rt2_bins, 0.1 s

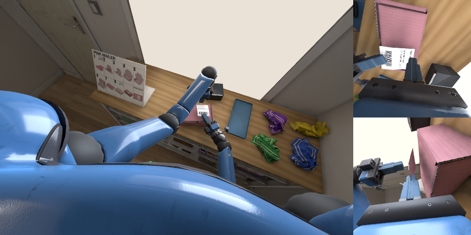R 513 -59 105, 79 61 -5, -5 -1 -100, 0. L 597 -23 141, 0 0 -100, 98 18 0, 0. Camera 93 15 820, 45 11 -88, 24 -97 0

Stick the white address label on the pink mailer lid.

0 128 131 127 128 128 129 255 128 128 128 128 128 128 255
